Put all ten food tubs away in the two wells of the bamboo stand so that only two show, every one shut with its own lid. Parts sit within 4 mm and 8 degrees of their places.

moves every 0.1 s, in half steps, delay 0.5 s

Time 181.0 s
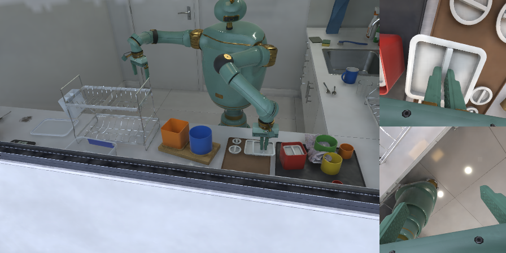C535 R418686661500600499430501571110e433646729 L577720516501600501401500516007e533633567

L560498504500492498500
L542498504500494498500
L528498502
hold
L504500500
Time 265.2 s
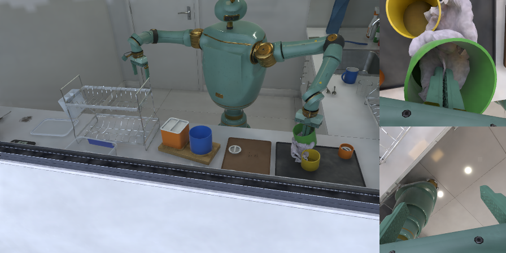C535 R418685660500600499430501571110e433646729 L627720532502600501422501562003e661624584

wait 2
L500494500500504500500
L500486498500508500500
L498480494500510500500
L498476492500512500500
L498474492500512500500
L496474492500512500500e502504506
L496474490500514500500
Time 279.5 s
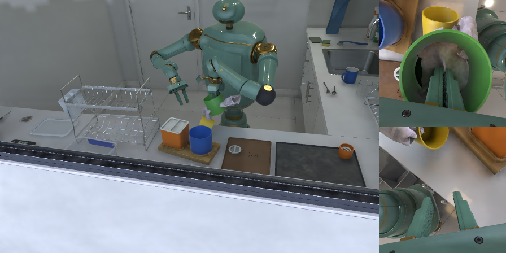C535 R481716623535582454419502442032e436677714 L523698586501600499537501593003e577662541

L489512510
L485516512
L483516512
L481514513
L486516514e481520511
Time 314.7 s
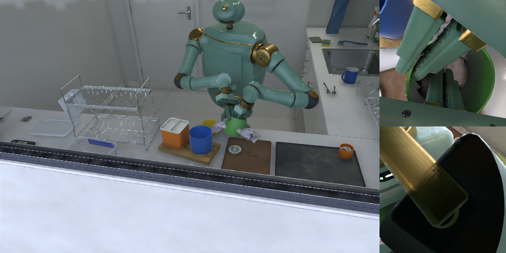C535 R540705557509564423419460457005e478686640 L545716561463593504565522573003e636685563

hold
hold
hold
hold
hold
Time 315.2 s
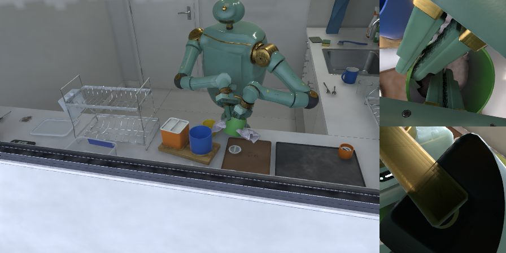C535 R540705557509564423419460457005e478686640 L545716561463593504565522573003e636685563

hold
hold
hold
hold
hold
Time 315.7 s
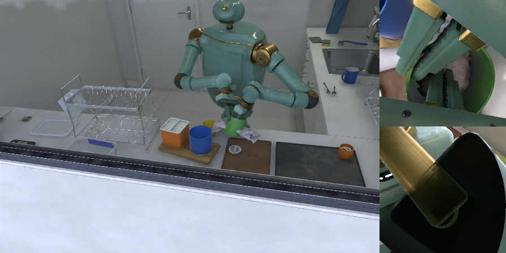C535 R540705557509564423419460457005e478686640 L545716561463593504565522573003e636685563

hold
hold
hold
hold
hold
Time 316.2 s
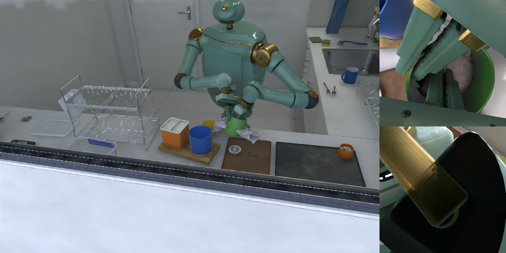C535 R540705557509564423419460457005e478686640 L545716561463593504565522573003e636685563

hold
hold
hold
hold
hold
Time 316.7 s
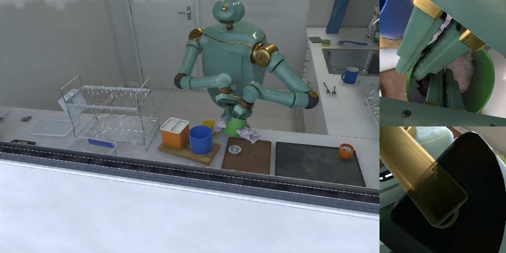C535 R540705557509564423419460457005e478686640 L545716561463593504565522573003e636685563

hold
L501496502502498499500
L501492502
L503490503504500501500
L505488502504500501500
R500500500 L505488502
L503488501502500499500
L503490501
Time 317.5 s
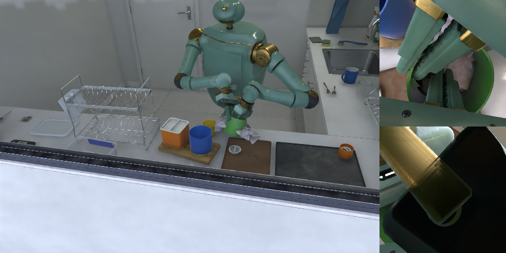C535 R540705557509564423419460457005e478686640 L545716561464593504565522573003e636684563

L503494501502500499500
hold
hold
hold
hold
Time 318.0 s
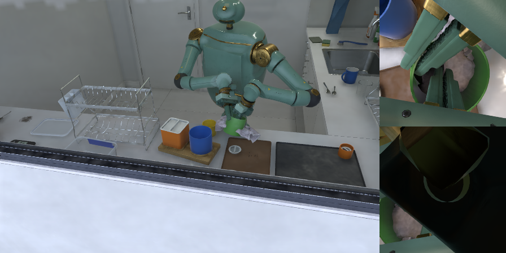C535 R540705557510563423419460457005e478686640 L546713561464593507565520574003e637681562

L503494501
L503492501502498499500
L505490502504498499500
L505486502504500499500
L505486502
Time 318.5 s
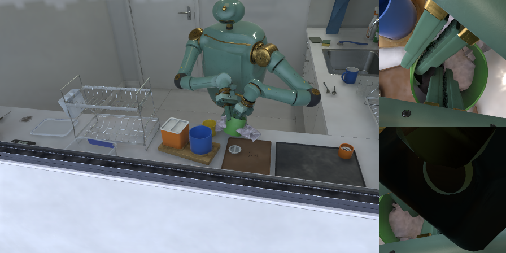C535 R540705557510563423419460457005e478686640 L546713562464593507565519574003e637681562

L504488501502500499500
L504492501
L504494499
L502494499
hold
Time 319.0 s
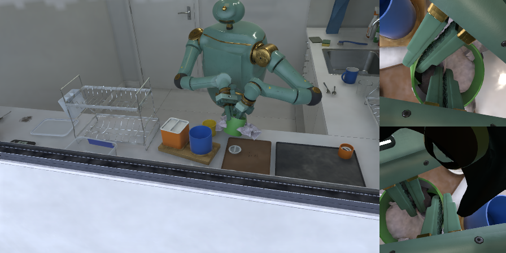C535 R540705557510563423419460457005e478686640 L547710562465593509565517574003e637678560

hold
L502498499
hold
hold
L502496499500500500500
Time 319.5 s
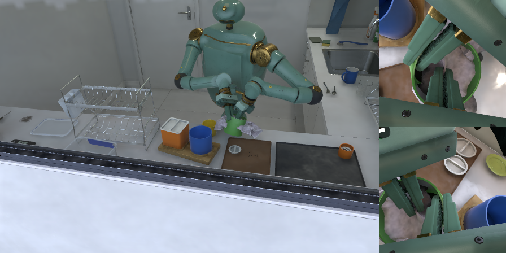C535 R540705557509563423419460458005e478686640 L547709562465593510565516574003e638677560

L504494499502500499500
L504490501
L506486500502498499500
L506486498504498499500e501492497
L506488498
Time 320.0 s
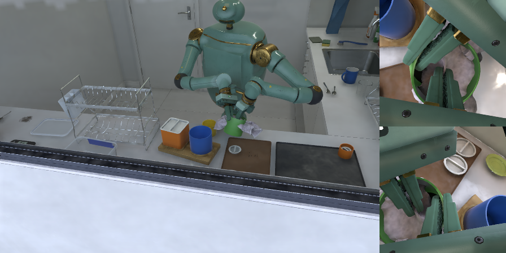C535 R540705557509563423419460458005e478686640 L547709562465593510565516574003e638677560

L504490499
L503492497500500500500
hold
hold
hold
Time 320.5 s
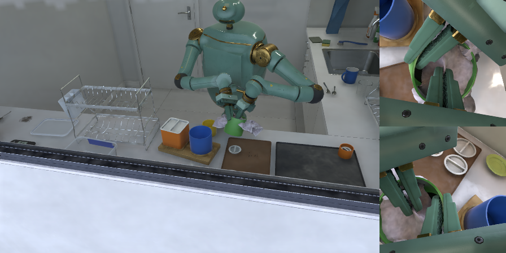C535 R540705557509563423419460458005e478686640 L548707563465593513565513575003e638675559

hold
hold
hold
hold
hold
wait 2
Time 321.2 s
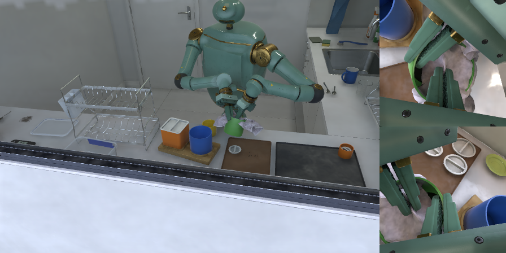C535 R540705557509563423419460458005e478686640 L548706563465593514565513575003e638674559

L503494497499498498500
L505492496
L506488498502500499500
L508484497502500499500
L507484495501498497500
L507486495
L505488496
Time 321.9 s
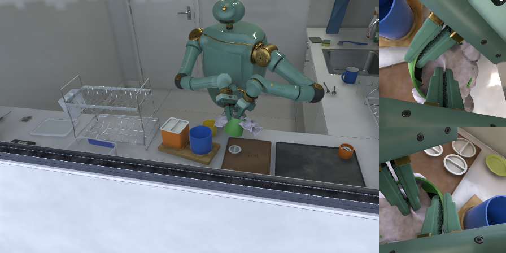C535 R540705557509563423418460458005e478686640 L549706563466593514565512575003e638674559

L505492496500500500500
L504496501
hold
hold
hold
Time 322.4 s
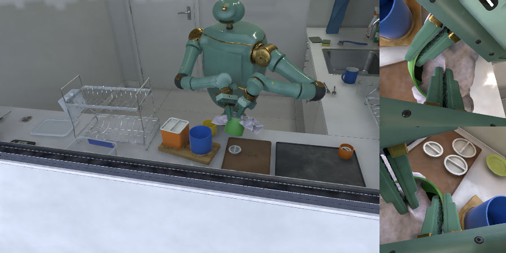C535 R540705557510563423418461458005e479686639 L550703563466593516565511575003e639671558

L506494498
L506490498501500497500
L508488499503500497500
L508486499
L508486499504500499500
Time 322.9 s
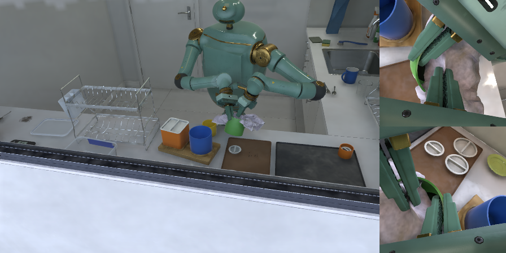C535 R541705557510563423419460457005e479686640 L550702563466592517565511575003e640670558

L508486499
L508490499503500497500
L506490500
L506492500
hold
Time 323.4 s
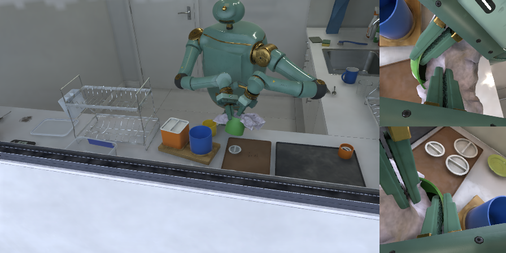C535 R541705557510563423419461457005e479686639 L550700563466592518565509575003e640668558

hold
hold
L506492500
L506490500
L506488500
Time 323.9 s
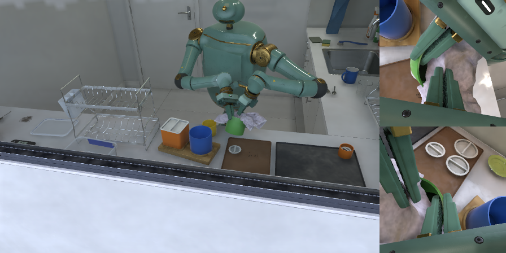C535 R541704557511563423419461457005e479686639 L551699563466592520565508576003e640667558

L509484501503500497500
L511480502
L513478500504502499500
L513478500506502498500e504486499
L511480500
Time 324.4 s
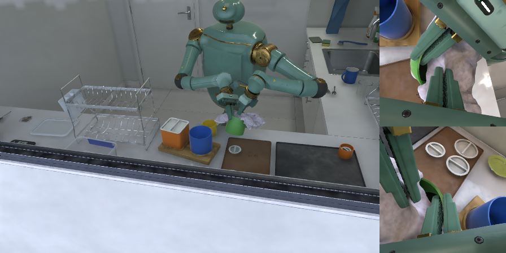C535 R541704557511563423418461457005e479686639 L551699563466592520565508576003e640667557

L511480500503502497500
L512480498
L512482498
hold
hold
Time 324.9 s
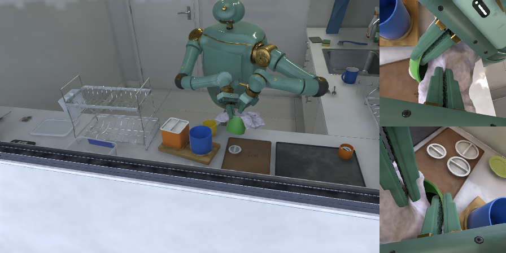C535 R542704558512563423418462457005e479687639 L552697564467592522565505576003e641665557

hold
hold
hold
hold
hold
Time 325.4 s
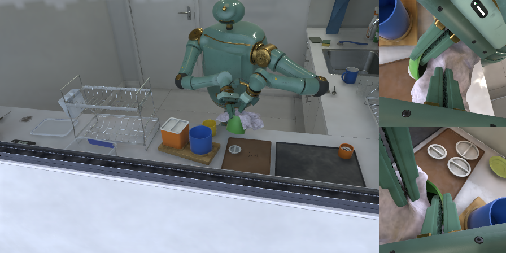C535 R543703558512563423418462457005e479686639 L552696564467592523565504576003e641664557

hold
hold
hold
hold
hold
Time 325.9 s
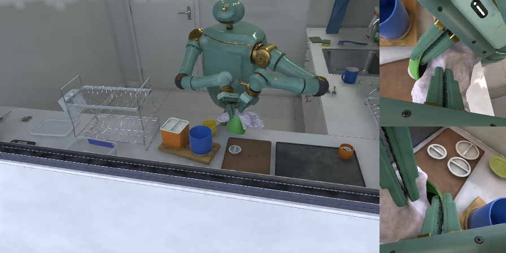C535 R543703558512563423418462457005e479686639 L552696564467592523565504576003e641664557

hold
hold
hold
hold
hold
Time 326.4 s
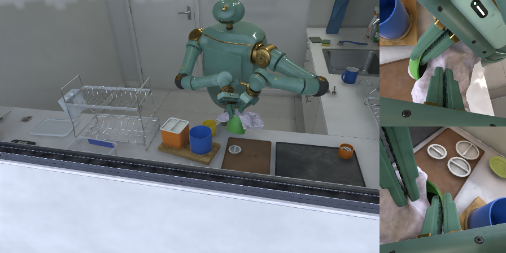C535 R543703558512563423418462457005e479686639 L552696564467592523565504576003e641664557

hold
hold
hold
hold
hold
hold
